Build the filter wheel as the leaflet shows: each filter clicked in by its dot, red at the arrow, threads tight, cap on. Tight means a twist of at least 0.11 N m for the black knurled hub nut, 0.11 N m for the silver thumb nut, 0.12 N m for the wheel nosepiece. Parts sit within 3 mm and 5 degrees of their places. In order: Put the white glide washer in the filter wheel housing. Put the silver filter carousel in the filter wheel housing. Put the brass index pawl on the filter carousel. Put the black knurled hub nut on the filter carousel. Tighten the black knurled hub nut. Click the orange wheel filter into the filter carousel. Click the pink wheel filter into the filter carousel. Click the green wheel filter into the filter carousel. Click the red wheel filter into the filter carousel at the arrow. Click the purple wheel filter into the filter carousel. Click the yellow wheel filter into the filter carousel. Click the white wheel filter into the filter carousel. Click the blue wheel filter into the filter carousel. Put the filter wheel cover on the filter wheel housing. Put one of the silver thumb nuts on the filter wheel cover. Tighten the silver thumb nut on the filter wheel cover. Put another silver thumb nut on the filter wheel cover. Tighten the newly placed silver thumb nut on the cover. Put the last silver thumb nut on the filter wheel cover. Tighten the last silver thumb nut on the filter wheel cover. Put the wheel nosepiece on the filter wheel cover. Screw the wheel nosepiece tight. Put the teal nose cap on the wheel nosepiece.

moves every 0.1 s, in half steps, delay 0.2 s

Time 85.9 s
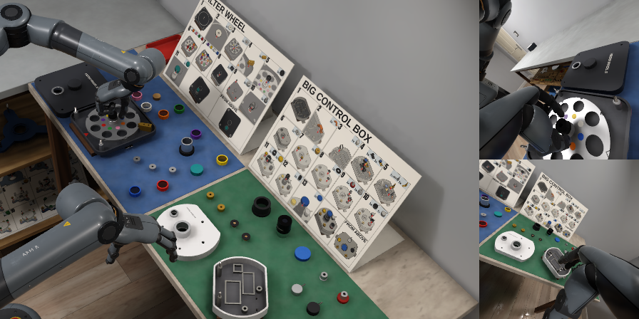C545 R470777452500600499594500534096t517487622i529606623m506607625r482607621e389735377 L434814597500600499600500502018t516477624i526430625m506456575r487459566e374752605

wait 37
L500500500500516500500e501484496
L500500500500532500500e502474493
L500498500500538500500e500472494
L500498500500538500500e497476497
L498500501500538500500e494486502
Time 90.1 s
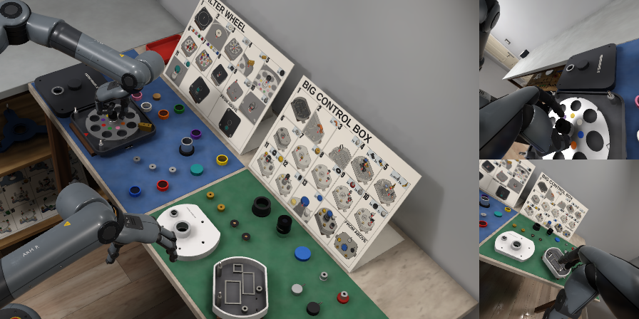C545 R470777452500600499594500534096t517487622i529606623m506607625r482607621e389735377 L434814597500600499599500487018t516477624i526430625m506456575r487459566e374749604

L498500501500530500500e490514509
L498502501500516500500e493524510
Le495514505
hold
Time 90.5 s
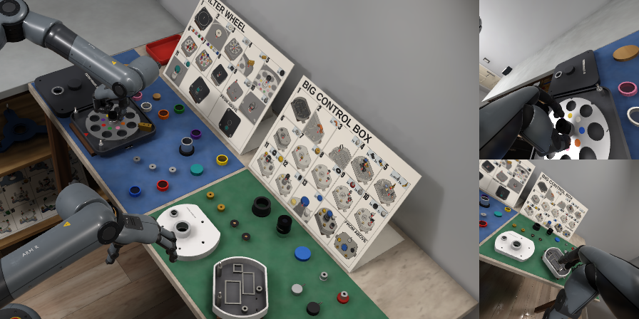C545 R470777451500600499594500534096t517487622i529606623m506607625r482607621e389735377 L433814597500600499593500463018t516477624i526430625m506456575r487459566e373747604

L499500498
hold
hold
Lt500494500i499504500
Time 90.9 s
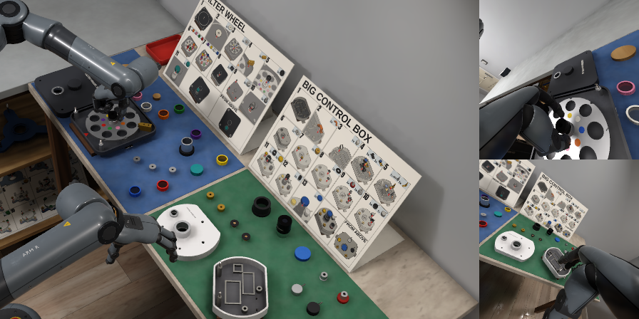C545 R470777451500600499594500534096t517487622i529606623m506607625r482607621e389735377 L433814597500600499593500462018t516477624i526430625m506456575r487459566e372749605

hold
Lt500494500i499504500
Lt500498500i499504500
Lt500500499i500502500
Lt501496499i500503499m500500499
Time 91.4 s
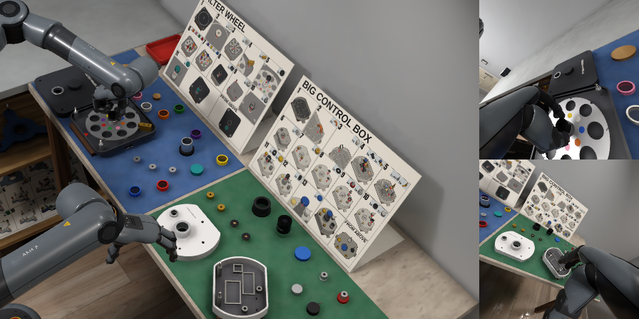C545 R470777451500600499594500534096t517487622i529606623m506607625r482607621e389735377 L433814597500600499593500462011t516472624i525433625m506456575r487459566e372749605

L500500500t501491498i500507498m500500497r500500497
hold
Lm500500497r500500497
Lt501492498m500500497r500500497
Lm500500497
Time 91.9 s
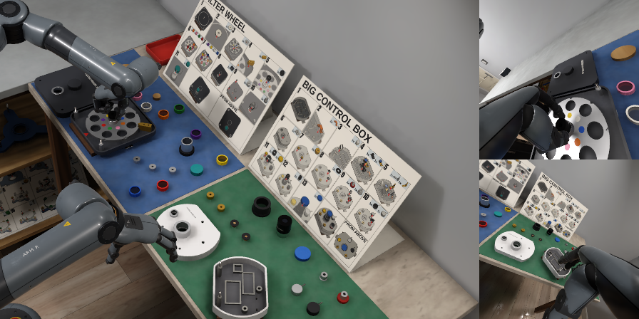C545 R470777452500600499594500534096t517487622i529606623m506607625r482607621e389735377 L434814597500600499593500462009t516471624i525435625m506456572r487459564e372749605

Lm500500497r500500497
hold
Lm500500497r500499497
hold
Lm500500497r500499498
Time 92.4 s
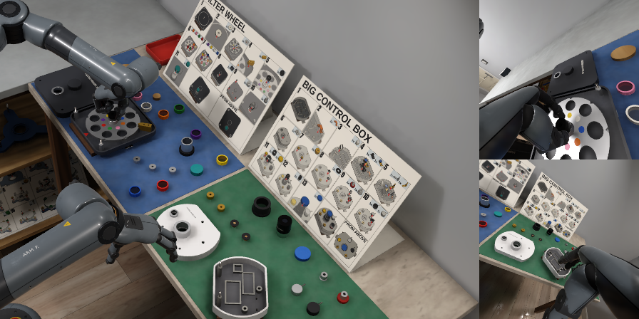C545 R470777452500600499594500534096t517487622i529606623m506607625r482607621e389735377 L434814597500600499593500462009t516471623i525435625m506456568r487459560e372749605

hold
hold
Lm500499499r500499499
hold
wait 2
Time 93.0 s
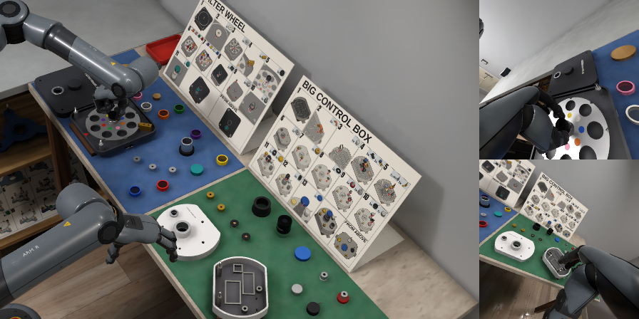C545 R470777452500600499594500534096t517487622i529606623m506607625r482607621e389735377 L434814597500600499593500462010t516471623i525435625m506455564r486457557e372749605

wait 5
L498500499502502499500
hold
L500500500498498501500
L500500500498498501500
hold
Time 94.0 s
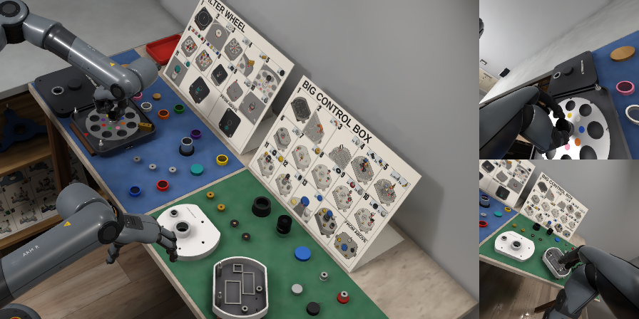C545 R470777452500600499594500534096t517487622i529606623m506607625r482607621e389735377 L433814597500600499592500462010t517471623i525435625m506455564r486457556e372749605

hold
hold
hold
L498500499
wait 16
L498500499500502500500
hold
L500500500500498500500
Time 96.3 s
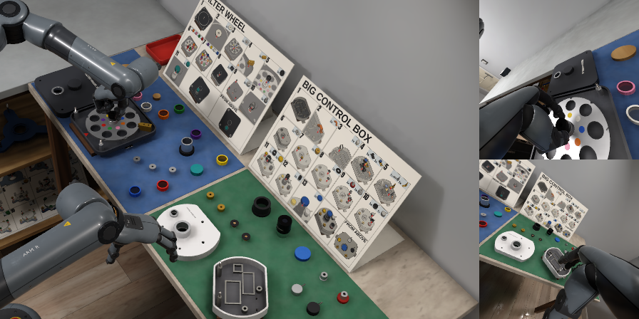C545 R470777452500600499594500534096t517487622i529606623m506607625r482607621e389735377 L433814597500600499593500462010t517471623i525435625m506455564r486457556e372749605

L500500500500498500500
hold
hold
hold
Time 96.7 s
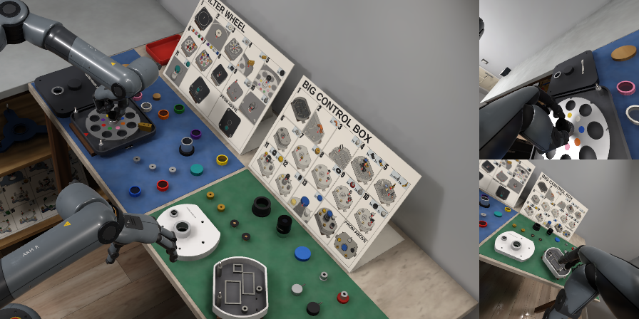C545 R470777452500600499594500534096t517487622i529606623m506607625r482607621e389735377 L434814597500600499593500462010t517471623i525435625m506455564r486457556e372749605

Lt501495499i500504499
Lt500499500i500501500
Lt500501500i500499500
Lt500501500i500499500
Lt500502500i500498500
Lt500502500i500497500
Lt500507500i501494500m500501503r500501502
Lm500500506r500501505
Li500497500m500500506r500501505
Lm500500506r500501505
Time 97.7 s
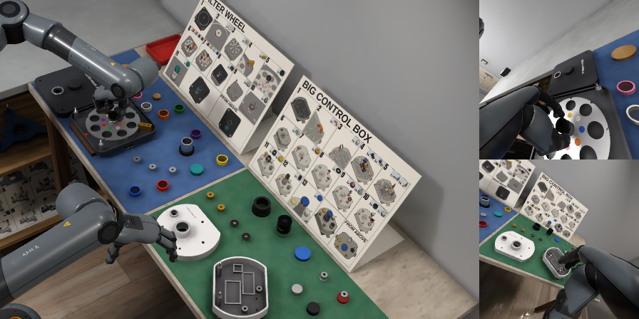C545 R470777452500600499594500534096t517487622i529606623m506607625r482607621e389735377 L433814597500600499593500462019t516477624i526429625m506456566r487458558e372749605

L500498500500496500500m500501505r500501505
L500498500500488500500r500501504
L500500500500476500500m500500502r500501503e508486492
L502502499500460500500e511482489
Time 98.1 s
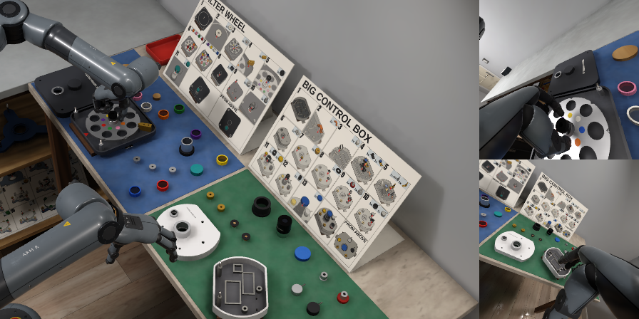C545 R470777452501600499594500534096t517487622i529606623m506607625r482607621e389735377 L433814597500600499593500465022t516480624i526427625m506456573r487459565e372749605

L502498499500446500500e510492491
L502498499500432500500e505502496
L502500499500424500500e499506502
L500500500500422500500e491504507
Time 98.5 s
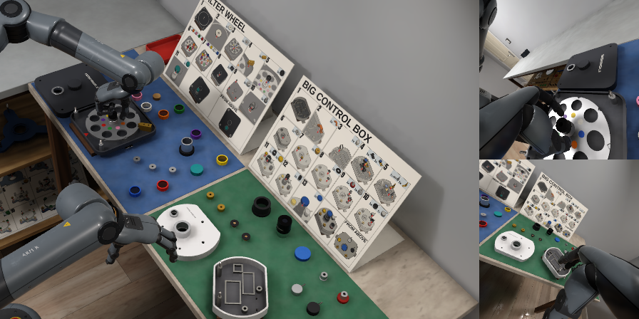C545 R470777451500600499594500534096t517487622i529606623m506607625r482607621e389735377 L434814597500600499600500498022t516480624i526427625m506456574r487460567e374747603

L499500502500424500500e484502511
L499500502498422501500e475500515
L501500502498422499500
L501498502499422498500
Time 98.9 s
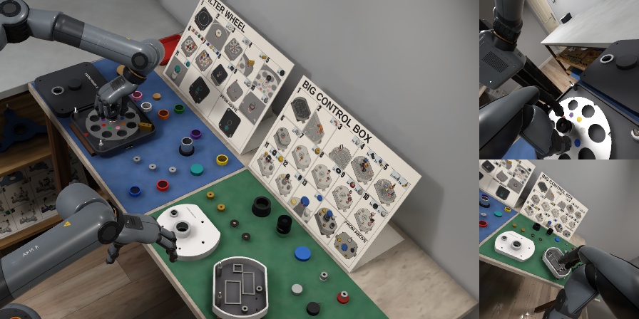C545 R470777452501600499594500534096t517487622i529606623m506607625r482607621e389735377 L434814597500600500584500554022t516480624i526427625m506456574r487460567e373748604

L498498501500422500500
L499500502500422500500
L501500504499422498500
L501498502499422498500
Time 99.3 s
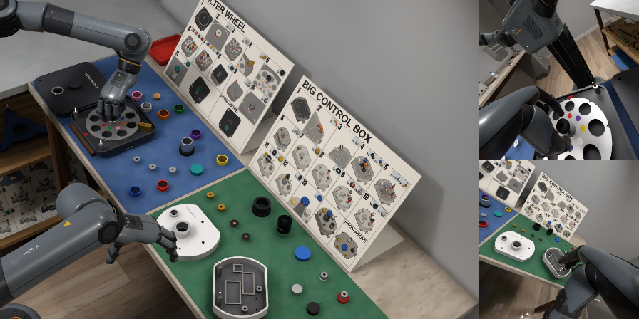C545 R470777452500600499594500534096t517487622i529606623m506607625r482607621e389734377 L434814597500600500540500592022t516480624i526427625m506456574r487460567e365747609

L499500502499422498500e432482515
L499500502499422498500e430478511
L499500502499422498500e429482507
L499500502499422498500e430482503
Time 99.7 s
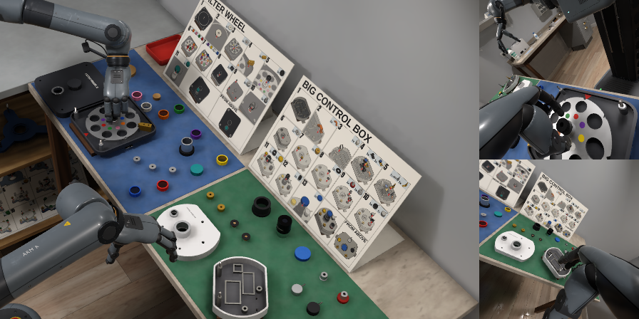C545 R470777452500600499594500534096t517487622i529606623m506607625r482607621e389735377 L434814598501600501481499598022t516480624i526427625m506456574r487460567e351745613

L498500501500422500500
L498500501502422499500
L497502503502424499500
L496500501501428498500
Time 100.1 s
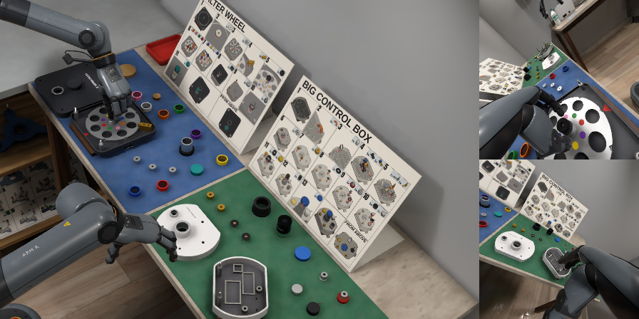C545 R470777452500600499594500534096t517487622i529606623m506607625r482607621e389735377 L434814599499600501429499571022t516480624i526427625m506456574r487460567e337741614

L498500499501430498500
L499498496501432498500
L499498496501434498500
L497500497501430498500
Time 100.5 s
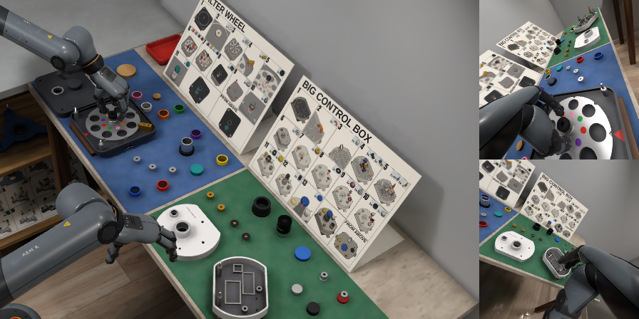C545 R470777452500600499594500534096t517487622i529606623m506607625r482607621e389735377 L433814599499600501403499523022t516480624i526427625m506456574r487460567e326740613

L498500499500424500500
L498498499499428498500
L498500499501438498500
L499500498502452499500e528494503
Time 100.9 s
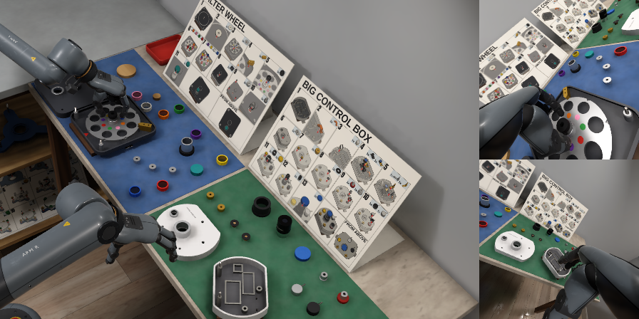C545 R470777452501600499594500534096t517487622i529606623m506607625r482607621e389735377 L433814598499600501404499471022t516480624i526427625m506456574r487460567e324742613

L500500500500468500500
L500500500500482500500
hold
hold
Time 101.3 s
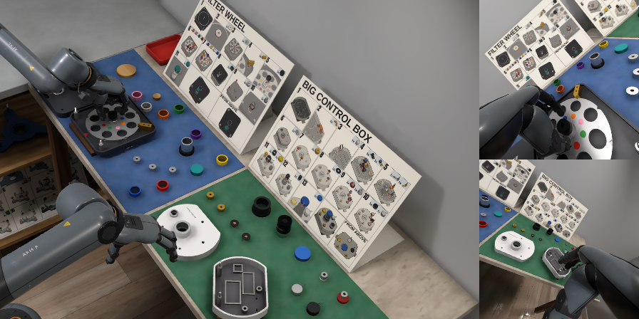C545 R470777451500600499594500534096t517487622i529606623m506607625r482607621e389735377 L432814598500600501418500442022t516480624i526427625m506456574r487460567e329741614

L500500500498500501500t501496500i500503500
L500500500496500501500
Lt501493499i500507499m500500497r500500498
Lt499500500i500501500m500500501r500499500
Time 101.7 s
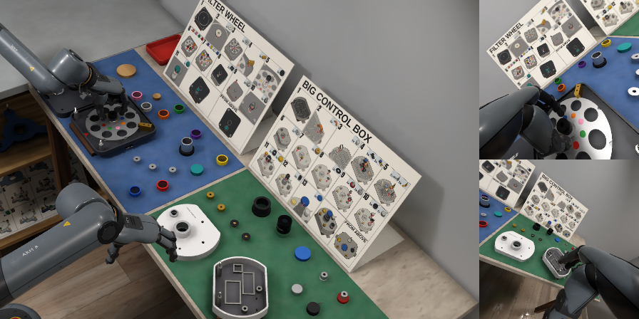C545 R470777452501600499594500534096t517487622i529606623m506607625r482607621e389735377 L432814598499600500419499441019t517478624i526428625m506456574r487460567e329741614

Lt500497499i500504499m500500501r500500499
Lt500502500i500499500r500500501
Lt500499500i500501500
Lt500497501i500502501
hold
Lt500496500i500504500
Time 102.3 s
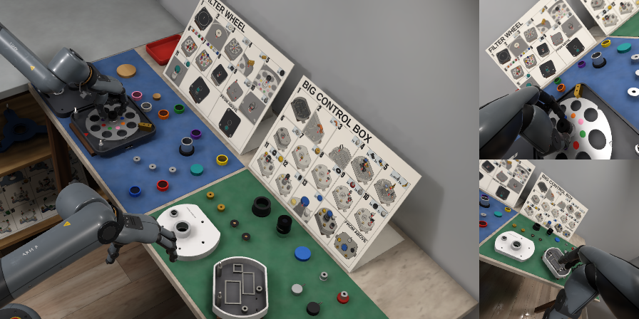C545 R470777452501600499594500534096t517487622i529606623m506607625r482607621e389735377 L432814598499600499419499441015t517475623i525432624m506456575r487460566e329741614

Lt500498499i500502499
Lt500494498i499506498m500500499r500500499
Lt501492498i500508498m500500497r500500497
L500498500500508500500
L502498499500518500500m500500497r500500497
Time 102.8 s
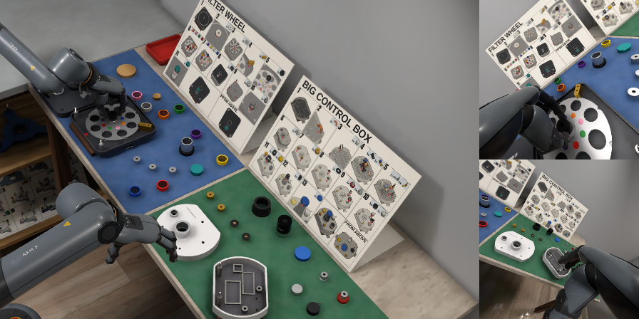C545 R470777452500600499594500534096t517487622i529606623m506607625r482607621e389735377 L432814598499600499419499441011t517473623i525435625m506456574r487460566e329741614

L502500501500532500500m500500497r500500497
L501500502500544500500m500500497r500500497
L500500500500554500500m500500497r500500497
L502500499500562500500
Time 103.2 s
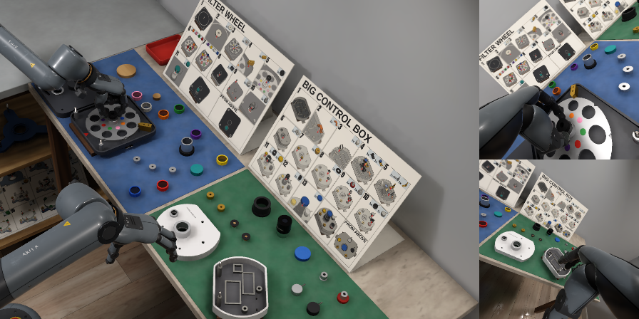C545 R470777452501600499594500534096t517487622i529606623m506607625r482607621e389735377 L433814598498600500410499457010t517473623i525436625m506456570r487460562e327741614

L502500499499566498500m500500497r500499497
L502500499500566500500
L502500499500566500500m500500497
L502500499500566500500r500499499
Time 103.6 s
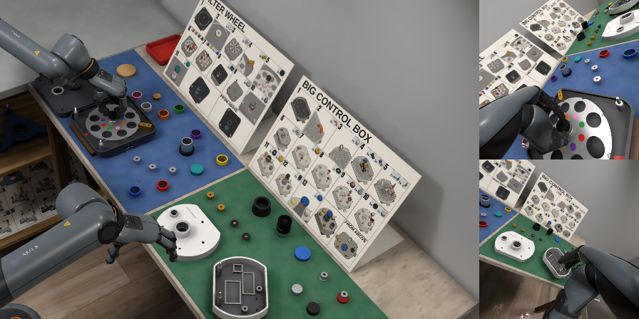C545 R470777452501600499594500534096t517487622i529606623m506607625r482607621e389735377 L433814599499600500400499501010t517472623i525435625m506456566r487459558e324741613

L502500499501566502500
L499500498501568502500
L499500498499568502500e548498501
L501500496498568501500
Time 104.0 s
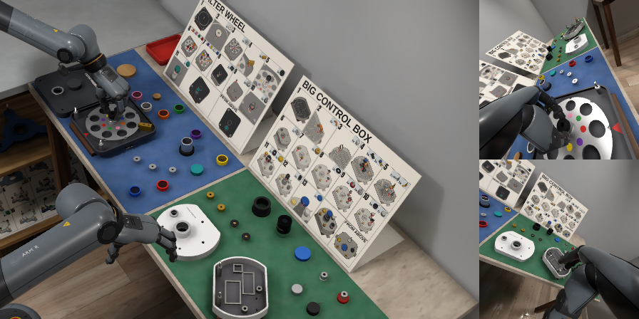C545 R470777451501600499594500534096t517487622i529606623m506607625r482607621e389735377 L434814599499600501412498548010t517472623i525435625m506456564r487458557e328740613

L501500496500568500500
L499500496501568502500
L499500498501568502500
L499500498501566502500
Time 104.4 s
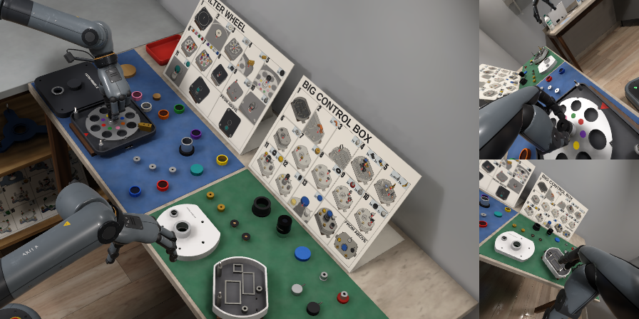C545 R470777452501600499594500534096t517487622i529606623m506607625r482607621e389735377 L434814598500600501446499584010t517473623i525436625m506456564r487458557e338741614

L499500496501566502500e562510491
L499502496501568502500e563508487
L499500496501568502500e560510485
L499500498501566502500e553512483
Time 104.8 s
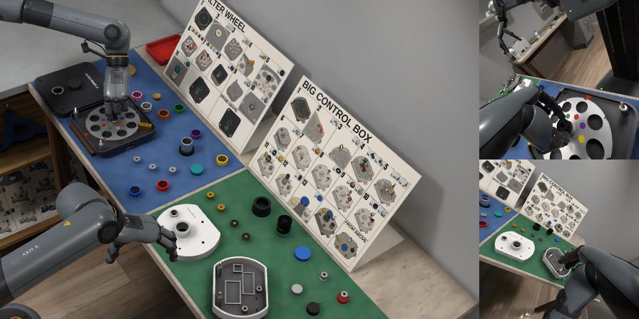C545 R470777452501600499594500534096t517487622i529606623m506607625r482607621e389735377 L434814598501600501493499600010t517473623i525436625m506456564r487458557e351744613

L499500498502566501500e551510482
L497500497502566501500e547510481
L498500499502568501500e543508482
L498500499502566501500e538506481
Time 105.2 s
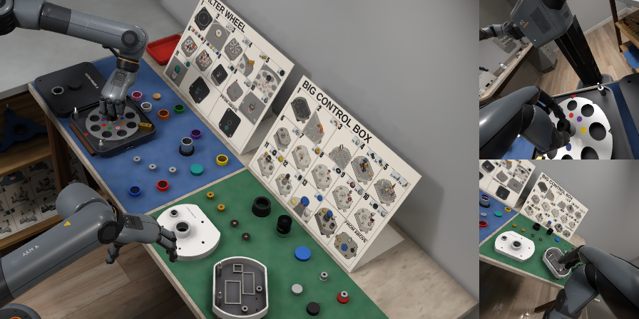C545 R470777452501600499594500534096t517487622i529606623m506607625r482607621e389735377 L434814597501600500542499591010t517473623i525436625m506456564r487458557e362746610

L498500499502566501500e533502483
L498500499502566501500e525502485
L498500499502558499500
L496500501502548499500
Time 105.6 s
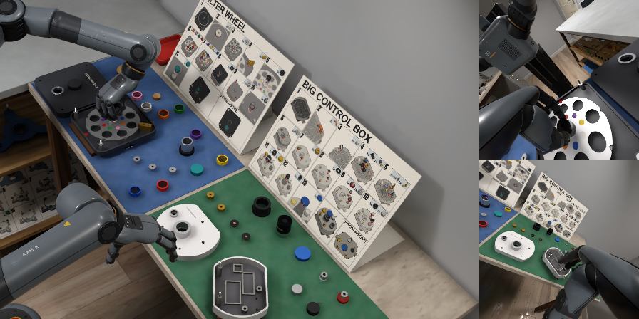C545 R470777452501600499594500534096t517487622i529606623m506607625r482607621e389735377 L434814597501600500580499560010t517473623i525436625m506456564r487458557e370748606

L496498501502536501500
L498498501502524501500
L498500501502512499500
hold
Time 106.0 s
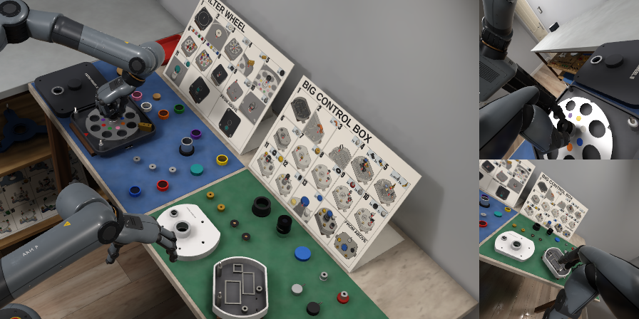C545 R470777452500600499594500534096t517487622i529606623m506607625r482607621e389735377 L434814596501600500595499532011t517473623i525436625m506456564r487458557e373748605

hold
Lt500494499i500505499m500499499
Lt500498500i500502500m500499500
Lt500501500i500499500m500501500
Lt500501500i500499500m500501501
Lt500502500i500498500
Lt500502500i500497500
Lt501505500i501494500m500500501r500501501
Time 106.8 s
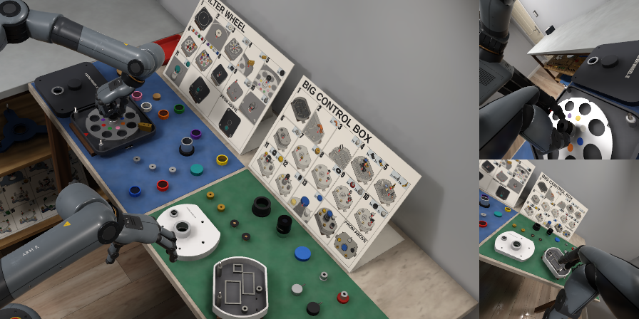C545 R470777452500600499594500534096t517487622i529606623m506607625r482607621e389735377 L433814596501600500596499529013t516475624i525435625m506456564r487458557e373748604

Lt500504500m500500505r500501505
Lm500500506r500501505
Lm500500506r500501506
L500498500500498500500m500500505r500501505
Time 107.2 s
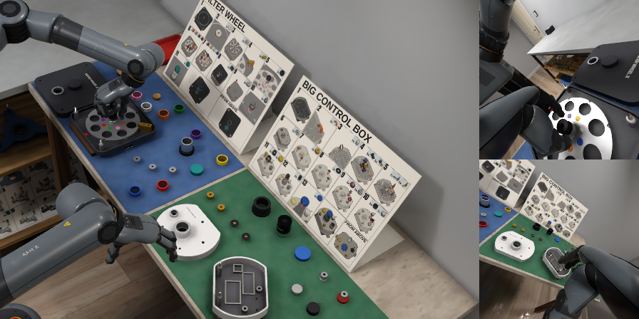C545 R470777452500600499594500534096t517487622i529606623m506607625r482607621e389735377 L433814596501600500596499529020t517479624i526429625m506456568r487459560e373748605

L500500500500488500500m500500504
L502500499500474500500r500500502
L502500499500456500500e495496504
L502500501500440500500e486494508
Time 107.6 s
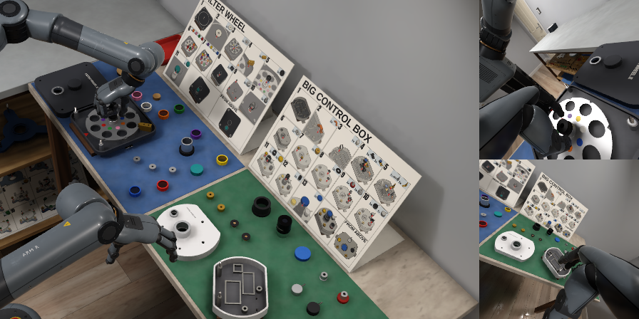C545 R470777451500600499594500534096t517487622i529606623m506607625r482607621e389735377 L433814596501600501594499535021t517480624i526428625m506457574r487460566e373748605

L502500501500424500500e475496513
L503500503500412500500e462496519
L503498503498408499500e449492525
L501496504498406499500e437488526
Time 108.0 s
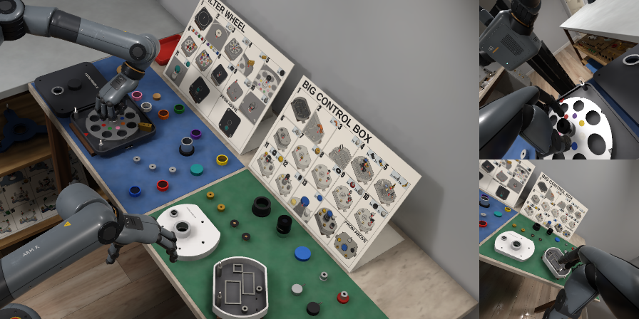C545 R470777451500600499594500534096t517487622i529606623m506607625r482607621e389735377 L434815597501600502566498575021t517480624i526428625m506456574r487460566e370747606

L501498504499408498500e430486524
L501500502499408498500e423484522
L499500502499408498500e419482516
L499500504499406498500e416480511
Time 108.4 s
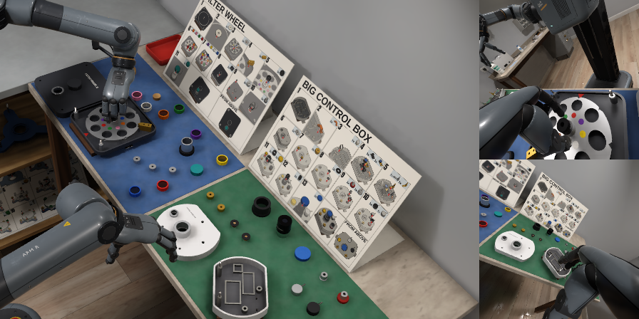C545 R470777452500600499594500534096t517487622i529606623m506607625r482607621e389735377 L434814598500600502503498600021t517480624i526428625m506456574r487460566e357745611

L499500504499406498500e419482506
L497500503499408498500e421482501
L497502503500414500500
L499498502499420498500
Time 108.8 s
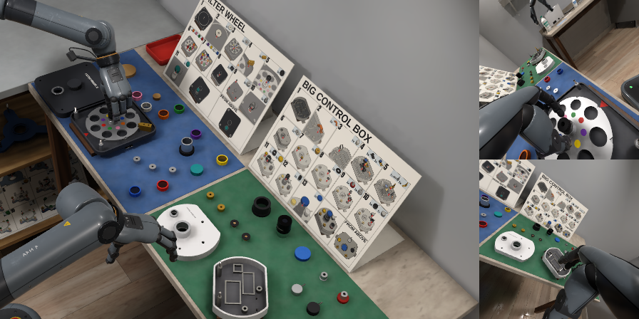C545 R470777452500600499594500534096t517487622i529606623m506607625r482607621e389735377 L434814599499600501437498578021t517480624i526428625m506456574r487460566e340741614

L498498501501426498500
L497500497501428498500
L497500497499430498500
L497500497499430498500
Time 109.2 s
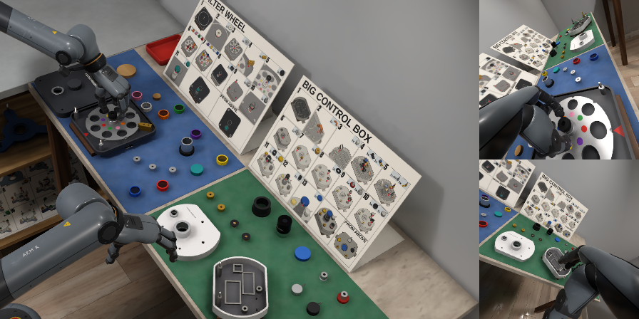C545 R470777452500600499594500534096t517487622i529606623m506607625r482607621e389735377 L433814599498600500404498529021t517480624i526428625m506456574r487460566e328739613

L497500497502426499500
L497500497502420499500
L498500499501412498500
L499498498501408498500e553494504
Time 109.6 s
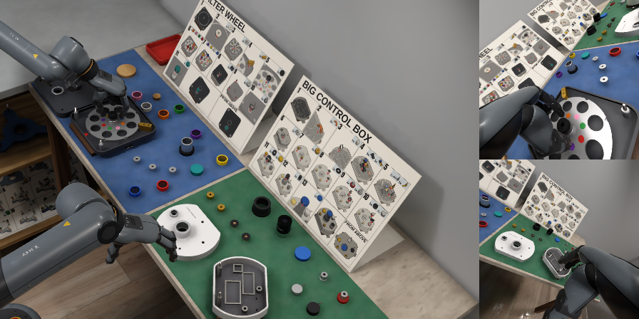C545 R470777452500600499594500534096t517487622i529606623m506607625r482607621e389735377 L433814599498600500403498475021t517480624i526428625m506456574r487460566e324741613

L499498496500408500500e571488501
L499500496500414500500e576490497
L497502497501426502500
L497500497501442502500
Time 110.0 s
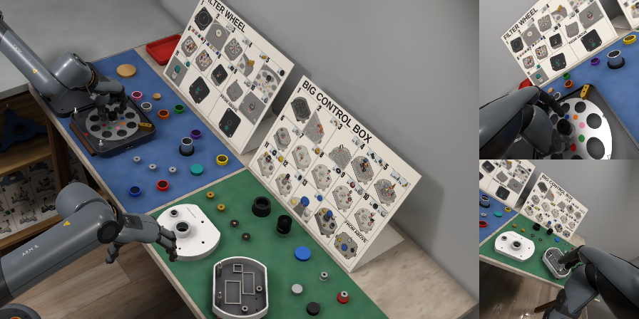C545 R470777452501600499594500534096t517487622i529606623m506607625r482607621e389735377 L432814598500600498440499420021t517480624i526428625m506456574r487460566e334740614

L497500497501460502500
L498500499501476502500
hold
hold
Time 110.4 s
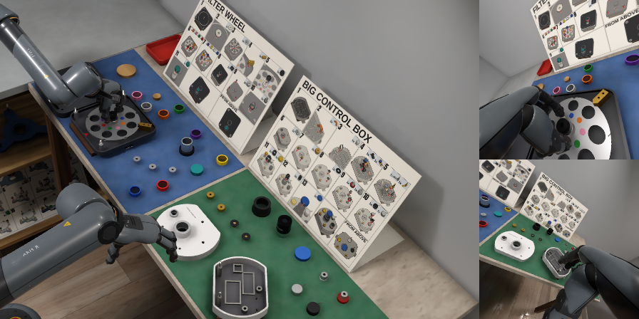C545 R470777451501600499594500534096t517487622i529606623m506607625r482607621e389735377 L432814597500600499475499403021t517480624i526428625m506456574r487460566e346740613

hold
Lt500494500i499506500
hold
Lt500495500i499506500
Lt500495500i499506500
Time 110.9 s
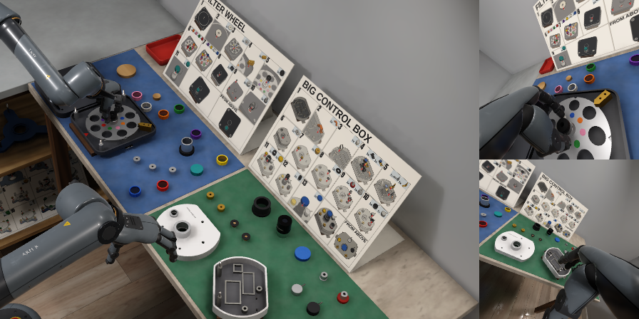C545 R470777452501600499594500534096t517487622i529606623m506607625r482607621e389735377 L432814597500600499477499403016t517477624i525431625m506456574r487460566e347739612

Lt500496500i500501500
Lt500500499i500503499
Lt501496499i500507498m500500499
Lt501493498i499511497m500500497r500500497
L500500500500504500500
L500500500500514500500t501493498m500500497r500500497
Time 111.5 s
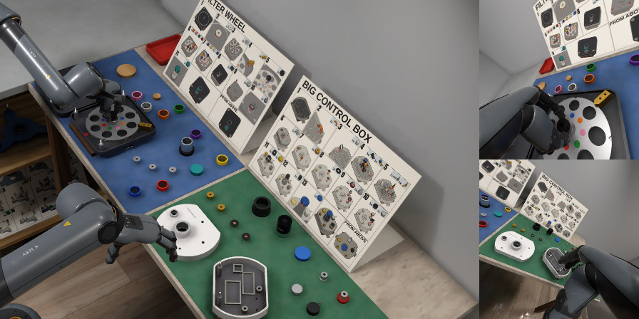C545 R470777452500600499594500534096t517487622i529606623m506607625r482607621e389735377 L432814597500600499477499403011t517473623i525435625m506456574r487460566e347739612

L500500500500526500500m500500497r500500497
L499500502500540500500m500500497r500500497
L501500502500554500500m500500497r500500497
L501500502500564500500
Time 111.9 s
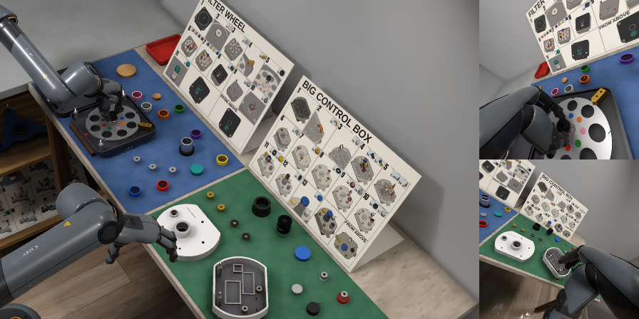C545 R470777452500600499594500534096t517487622i529606623m506607625r482607621e389735377 L432814598499600499463499407010t516473623i525436625m506456570r487460562e344740613

L501500502499568498500t501492499m500500497r500499497
L502500501498570499500
L502500501498572501500m500500497
L501500502500572500500m500499498r500499499
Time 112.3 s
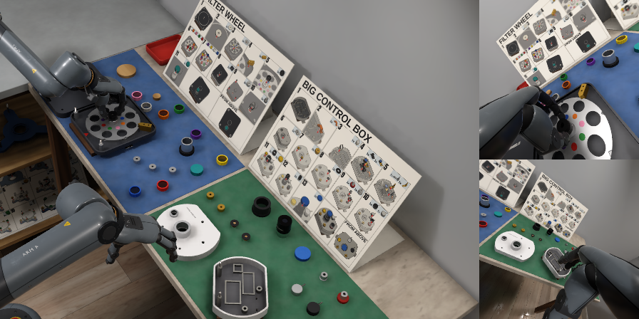C545 R470777452500600499594500534096t517487622i529606623m506607625r482607621e389735377 L432814598499600500424499435010t516473623i525436625m506456566r487459558e333741614

L500500500499572498500
L500500500498572501500
L502500499498570501500
L502502499500568500500e512486497
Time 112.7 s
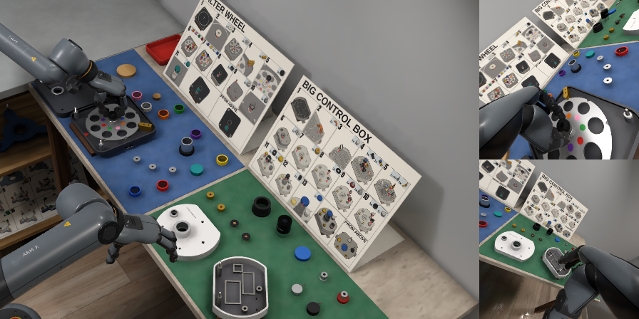C545 R470777451500600499594500534096t517487622i529606623m506607625r482607621e389735377 L433814598498600500402499483010t516472624i525436625m506455564r487458557e324741613

L502502499500568500500
L502502499500570500500
L499502498500570500500
L499502498499572502500
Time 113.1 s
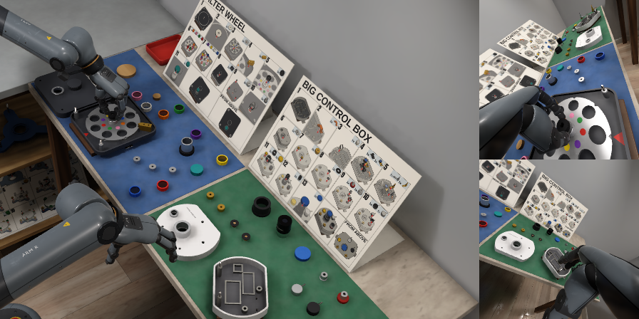C545 R470777451501600499594500534096t517487622i529606623m506607625r482607621e389735377 L433814599499600501406498533010t516472624i525436625m506455564r487458557e326739613

L501502498499572502500
L501502498498572501500
L501500498500572500500
L501500498500572500500e565510496
